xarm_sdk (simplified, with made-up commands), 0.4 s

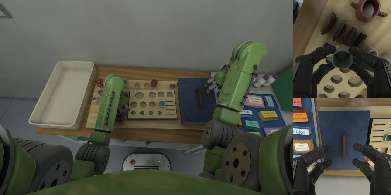R 447 -350 279, 0 0 -100, 0 100 0, 43, tips 18 -30 147, 18 30 147, -18 30 147, -18 -30 147. L 426 149 117, -1 1 -100, 87 50 0, 24, tips 18 20 146, 18 -20 146, -18 -20 146, -18 20 146. Base. Head 0 62. Camera 97 0 865, 47 0 -88, 0 -100 0
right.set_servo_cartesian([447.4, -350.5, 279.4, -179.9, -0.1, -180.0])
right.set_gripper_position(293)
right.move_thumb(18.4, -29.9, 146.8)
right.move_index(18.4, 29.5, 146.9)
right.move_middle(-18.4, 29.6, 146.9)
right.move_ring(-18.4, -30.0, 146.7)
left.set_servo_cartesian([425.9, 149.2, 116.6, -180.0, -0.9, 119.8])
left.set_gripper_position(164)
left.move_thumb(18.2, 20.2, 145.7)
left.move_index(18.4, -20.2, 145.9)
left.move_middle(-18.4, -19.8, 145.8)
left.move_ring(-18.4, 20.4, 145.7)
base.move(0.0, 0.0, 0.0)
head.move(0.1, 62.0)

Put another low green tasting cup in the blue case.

right.set_servo_cartesian([447.5, -350.9, 279.2, -180.0, -0.1, -180.0])
right.set_gripper_position(296)
right.move_thumb(18.4, -29.8, 147.0)
right.move_index(18.4, 30.1, 146.5)
right.move_middle(-18.4, 30.1, 146.5)
right.move_ring(-18.4, -29.5, 147.0)
left.set_servo_cartesian([453.5, 46.3, 117.0, -179.7, -0.3, 119.8])
left.set_gripper_position(64)
left.move_thumb(18.1, 16.2, 144.6)
left.move_index(18.4, -13.7, 143.6)
left.move_middle(-18.4, -13.4, 143.8)
left.move_ring(-18.4, 14.1, 143.5)
base.move(0.1, 0.0, 0.0)
